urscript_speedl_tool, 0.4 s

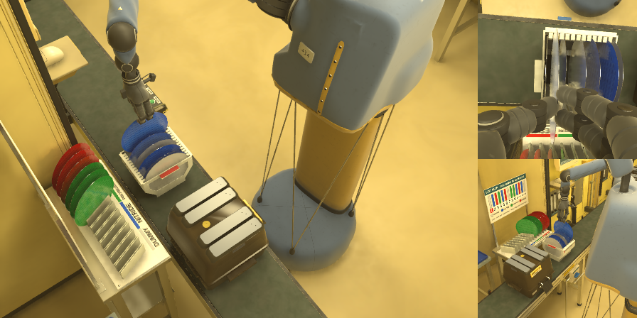R -323 1498 1164, 5 100 -7, 59 -8 -80, 0, tips 0 -10 176, 15 8 178, -15 8 177. Base. Camera 1811, 1 84 55, 100 -2 0

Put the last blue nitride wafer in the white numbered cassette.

speedl(in_tool([-0.002, -0.005, 0.070, 0.00, 0.00, 0.00]), a=5)
rq_move(255)
set_thumb([0.000, 0.000, 0.000])
set_index([0.000, 0.000, 0.000])
set_middle([0.000, 0.000, 0.000])
set_base([0.000, 0.000, 0.000])
